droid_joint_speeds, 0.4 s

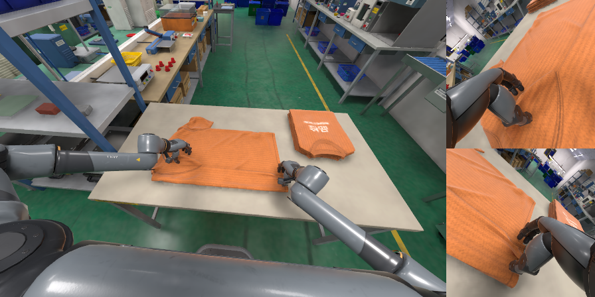R joints -5 52 -34 121 8 -58 54, 469 -241 31, 0 0 -100, 100 0 0, 52, tips 17 12 124, 27 81 125, 6 81 124, -16 81 121. L joints 53 78 -95 109 27 -18 58, 537 247 36, 0 0 -100, -87 49 0, 53, tips 17 -12 124, 27 -81 125, 6 -81 124, -16 -81 121. Torso joints 710. Base. Head 5 52. Camera 125 7 658, 61 5 -79, 9 -100 0

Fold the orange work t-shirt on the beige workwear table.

[0.05, 0.11, 0.06, 0.15, 0.13, -0.10, 0.00, 0.46, 0.000, 0.000, 0.000, 0.000, 0.000, 0.000, 0.000, 0.000, 0.000, 0.000, 0.000, 0.000, 0.23, 0.13, -0.11, 0.16, 0.24, -0.04, -0.13, 0.45, 0.000, 0.000, 0.000, 0.000, 0.000, 0.000, 0.000, 0.000, 0.000, 0.000, 0.000, 0.000, 0.001, 0.000, 0.000, 0.000, 0.00, 0.00]
